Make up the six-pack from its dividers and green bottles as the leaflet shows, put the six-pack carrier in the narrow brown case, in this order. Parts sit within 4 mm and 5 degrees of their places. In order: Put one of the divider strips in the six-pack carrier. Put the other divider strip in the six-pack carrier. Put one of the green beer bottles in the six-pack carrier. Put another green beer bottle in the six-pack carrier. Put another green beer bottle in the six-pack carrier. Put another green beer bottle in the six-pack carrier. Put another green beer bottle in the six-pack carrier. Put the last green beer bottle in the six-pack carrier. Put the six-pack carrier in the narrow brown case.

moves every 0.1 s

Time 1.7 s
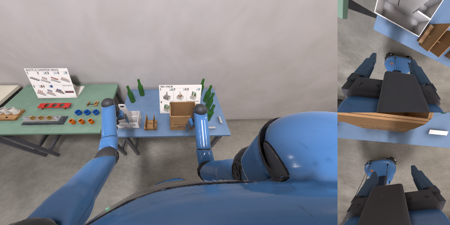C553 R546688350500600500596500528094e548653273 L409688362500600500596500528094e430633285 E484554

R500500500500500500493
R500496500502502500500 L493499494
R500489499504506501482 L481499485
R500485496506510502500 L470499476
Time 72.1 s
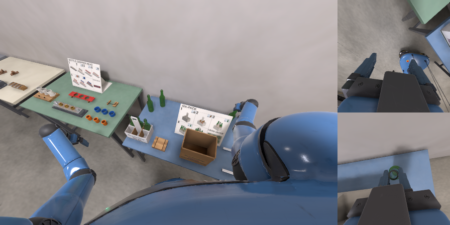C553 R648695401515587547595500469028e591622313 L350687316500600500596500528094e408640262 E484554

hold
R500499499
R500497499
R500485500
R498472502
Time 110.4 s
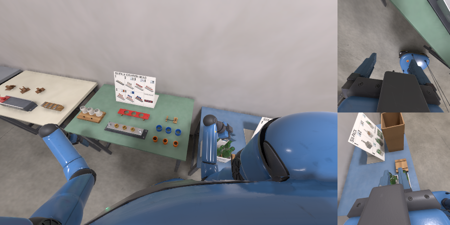C553 R604668323579559483479500402026e548654257 L351687316500600500596500528094e409640262 E484554

B508509494
B505506497
hold
hold
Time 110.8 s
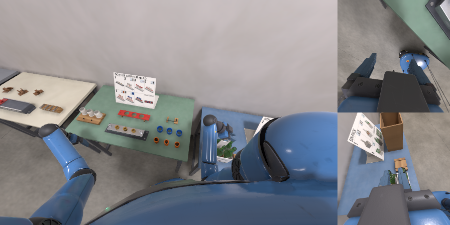C553 R604668323579559483479500402026e548654257 L351687316500600500596500528094e409640262 E484554

hold
hold
hold
hold
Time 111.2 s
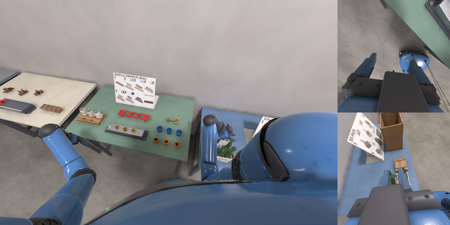C553 R604668324579559483479500402026e548654257 L350686316500600500596500528094e408640263 E484554

E495500
E477499
E448498
E414497
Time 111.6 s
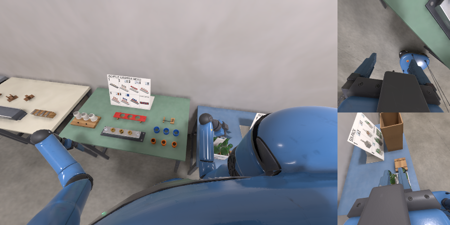C553 R596668332580559490487500401026e546654261 L344687303500600500593500536094e406640254 E479553

E385496
E365496
E357495
E362495
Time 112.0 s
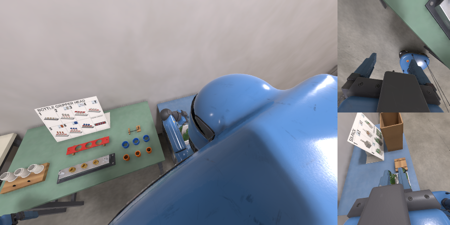C552 R530668367574559533540500408026e524655280 L329687212500600500561500579094e408640202 E448552

E380496
E409497
E444498
hold
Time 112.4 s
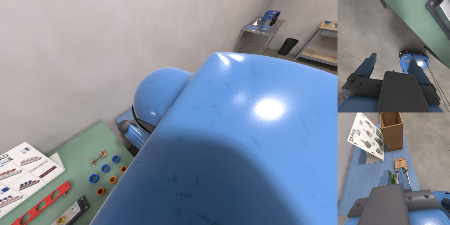C551 R472669368554559560574500433026e502655286 L352687144500600500524500597094e428640167 E423551

hold
hold
hold
hold
hold
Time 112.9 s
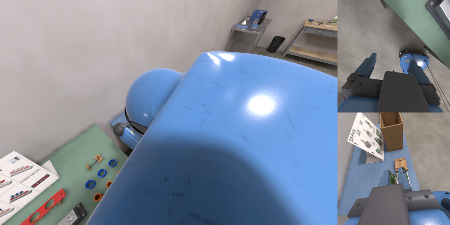C551 R464669366550559563578500438026e498655286 L358687135500600500518500598094e432640163 E420551

R501509500
R501519501500499500500
R501525501
R501526500
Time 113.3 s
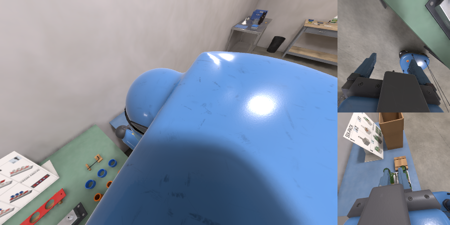C551 R464676366550559564579500438026e500655285 L358687135500600500518500598094e432640163 E420551

R500523500
R500518500500500500474
R500511500
R500505499
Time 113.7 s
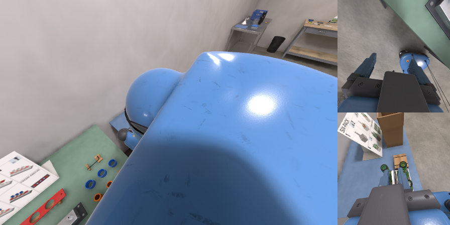C551 R464684366550559564579500438026e501655284 L358687135500600500518500598094e432640163 E420551

hold
hold
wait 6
R502499500
hold
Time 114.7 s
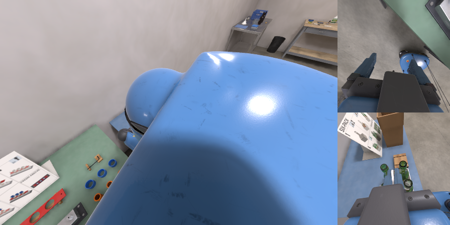C551 R464684366550559564579500438008e501655284 L358687135500600500518500598094e432640163 E420551

hold
hold
R502485501
R503469503
R509457511
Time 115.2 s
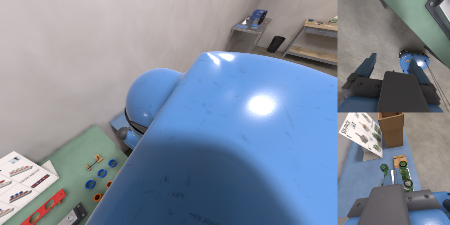C551 R465679366550559563579499439008e501655283 L358687135500600500518500598094e432640162 E420551

R515452518
R521455525
R525462530
R527466533
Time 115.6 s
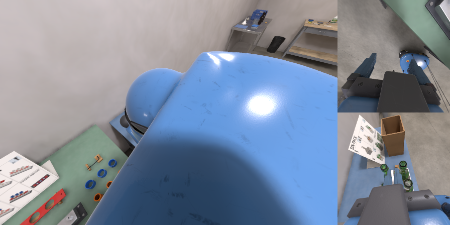C551 R472663375550559563579499438008e497655286 L358687135500600500518500598094e432640163 E420551

R527465533
R527465533
R527464533
R526464532
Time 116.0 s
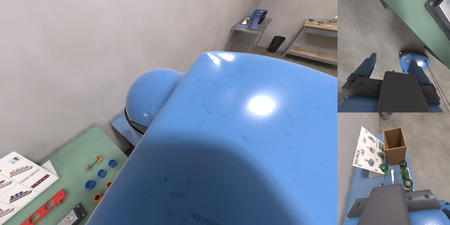C551 R486648392550559563579499438008e492654295 L358687135500600500518500598094e432640162 E420551

R526464532
R526465532501501500500
R526465532
R526465532
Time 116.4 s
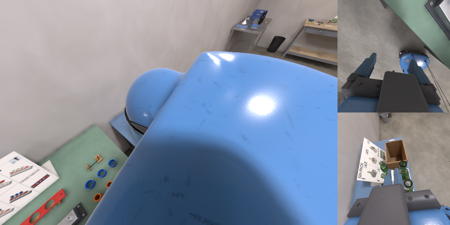C551 R498634407551559563578499438008e488651312 L358687135500600500518500598094e432640162 E420551

R527465532
R528466533
R529470533
R530474534
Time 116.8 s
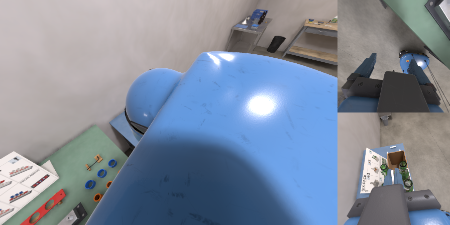C551 R509623421551559563578499438008e490643329 L358687135500600500518500598094e432640162 E420551

R531478536
R533482537
R534487537
R534493536500501501500
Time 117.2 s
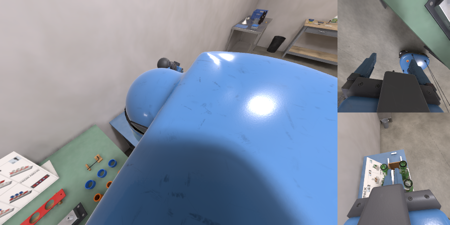C551 R526615440551558563578499437008e496635343 L358687135500600500518500598094e432640162 E420551

R534498536
R534503535
R532506533
R526507526
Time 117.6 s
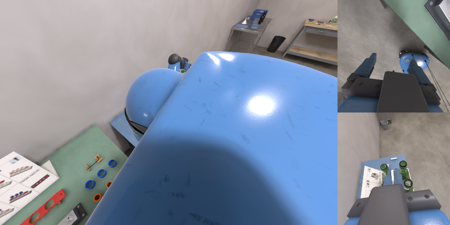C551 R542618456552558563577500437008e504626351 L358687134500600500518500598094e432640162 E420551

R518505518
R508501508
hold
hold
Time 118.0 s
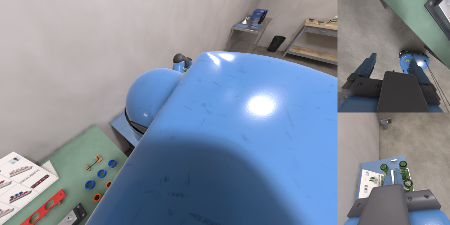C551 R547621462551558563577500437008e507623354 L358687134500600500518500598094e431640162 E420551

hold
hold
hold
R499495497
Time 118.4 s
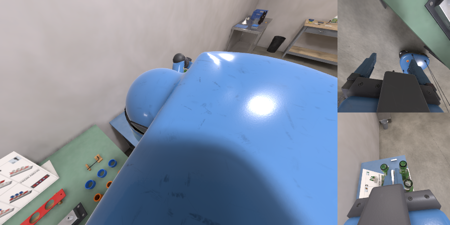C551 R547621462551559563577500437008e507623354 L358687135500600500518500598094e432640162 E420551

R498494496
hold
hold
hold
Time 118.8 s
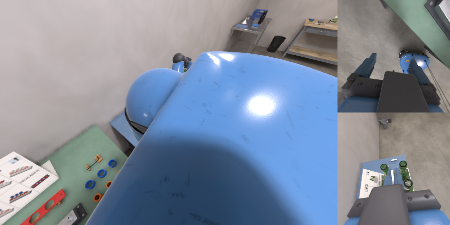C551 R546621462551559563578500437008e507623354 L358687134500600500518500598094e432640162 E420551

hold
R500500496
R500506496
R500510496
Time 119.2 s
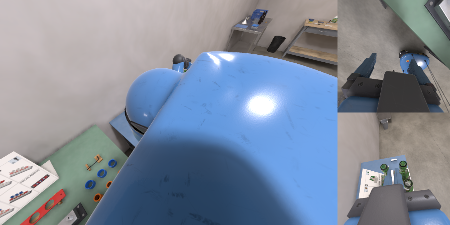C551 R547623462551558563578500437008e506624353 L358687134500600500518500598094e432640162 E420551

R500510497
R499504497
R499498496
R499495496500500500500
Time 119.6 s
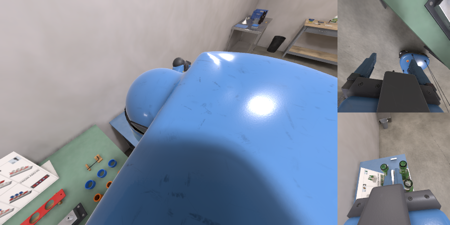C551 R547627461551559563577500437008e506625352 L358687134500600500518500598094e432640162 E420551

hold
R499497497
R499510497
R499524497
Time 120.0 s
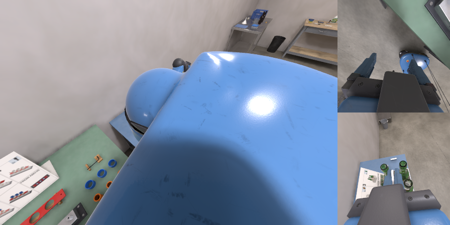C551 R547629462552558563577500437008e506626351 L358687135500600500518500598094e432640162 E420551

R499536497
R499540497
R499544497
R499545497
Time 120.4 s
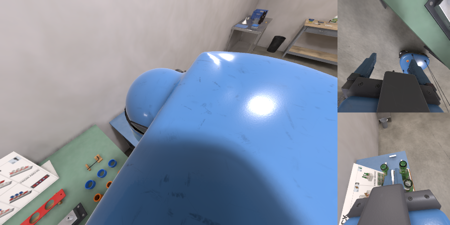C551 R547649462552557563577500437008e505631346 L358687134500600500518500598094e432640162 E420551

R499545496
R499544496
R499541497
R499536497
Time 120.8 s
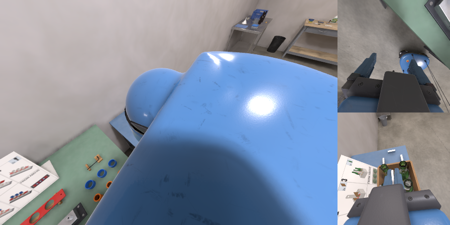C551 R547670462552557564577500437008e505633344 L358687134500600500518500598094e432640162 E420551

R499527497
R499519498
R499511499
R499509498499500501517
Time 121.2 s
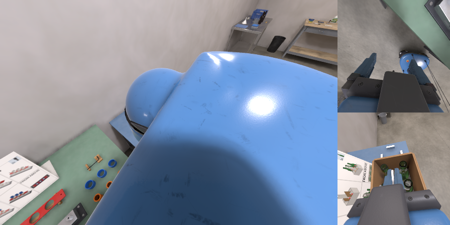C551 R547682462552558563577500437008e505631346 L358687134500600500518500598094e432640162 E420551

R499503498
R499501497
R499501497499500500500
hold
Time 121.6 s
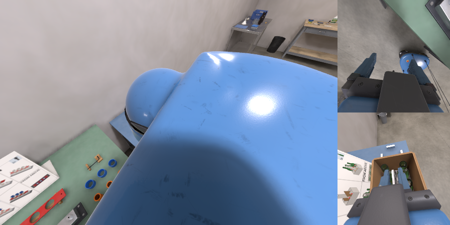C551 R547682463551558563578500437025e506630348 L358687135500600500518500598094e432640163 E420551

hold
hold
hold
hold
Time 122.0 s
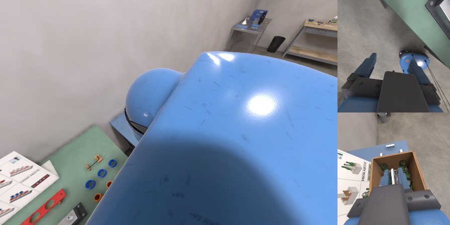C551 R547683462551558563578500437025e506630348 L358687135500600500518500598094e432640163 E420551

hold
hold
hold
hold
R500501502
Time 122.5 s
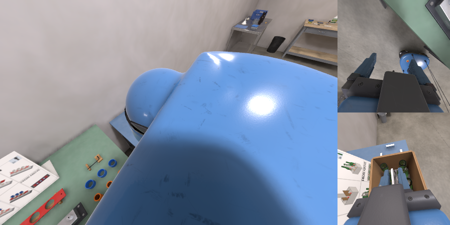C551 R547683462551558563578500437025e506630348 L358687135500600500518500598094e432640163 E420551

hold
R500500501
hold
hold
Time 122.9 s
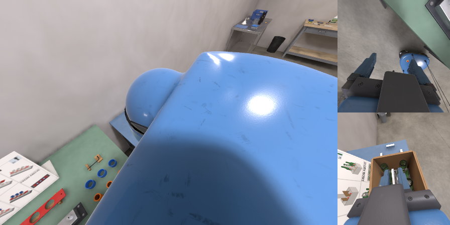C551 R547683463551558563578500437025e506630349 L358687135500600500518500598094e432640163 E420551

R500487499
R499474498
R495465492
R490459487
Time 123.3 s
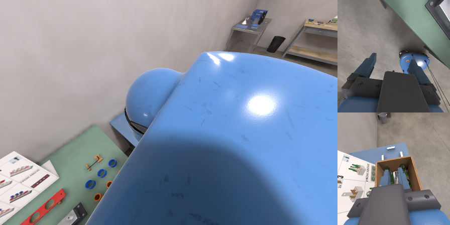C551 R546674461551558563578500437025e505633345 L358687135500600500518500598094e432640163 E420551

R487457484
R487458483
R489467486
R492477491
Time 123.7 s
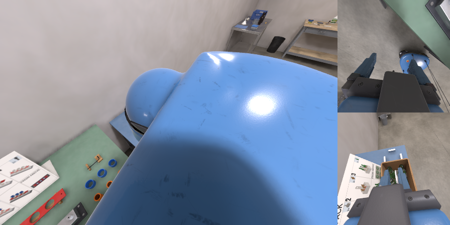C551 R540655454551558563578500437025e503638339 L358687135500600500518500598094e432640163 E420551

R496488496
R499496499
hold
hold
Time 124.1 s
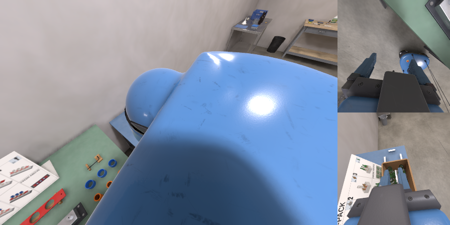C551 R539653453551558563578500437025e502638339 L358687135500600500518500598094e432640163 E420551

hold
hold
hold
hold
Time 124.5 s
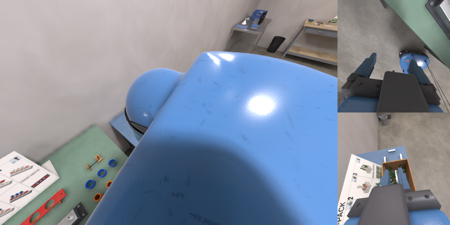C551 R539653453551558563578500437025e502638339 L358687135500600500518500598094e432640163 E420551

hold
hold
hold
hold
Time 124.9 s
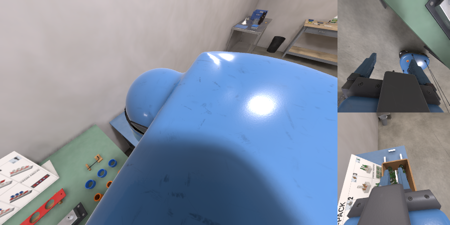C551 R539653453551558563578500437025e502638339 L358687135500600500518500598094e432640163 E420551

done
